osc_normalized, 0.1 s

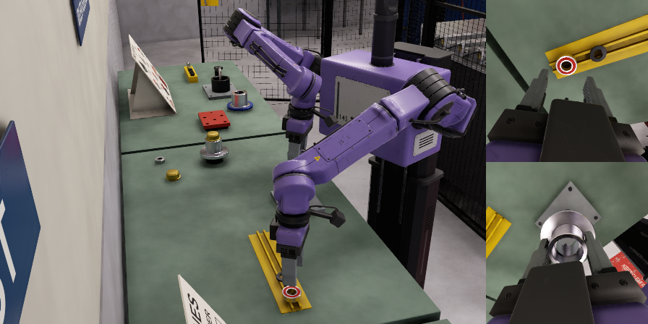R 345 -30 150, 4 -8 -100, -86 -51 1, 55. L 626 265 82, 0 0 -100, -81 -58 0, 58. Base. Camera 1215 911 766, -53 -73 -44, -80 60 -4

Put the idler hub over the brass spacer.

[0.005, -0.001, -0.006, -0.012, -0.006, 0.001, 0.05, 0.000, 0.000, 0.000, 0.000, 0.000, 0.000, -0.23, 0.000, 0.000, 0.000]
